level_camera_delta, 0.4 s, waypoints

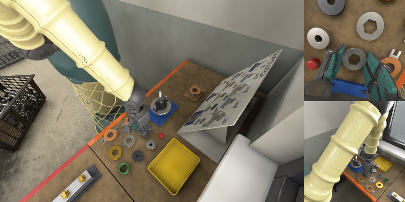R -86 564 285, 0 100 0, -73 0 68, 49. Base. Camera 588, -6 79 61, 100 7 0

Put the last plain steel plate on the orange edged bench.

R500501499500500500495
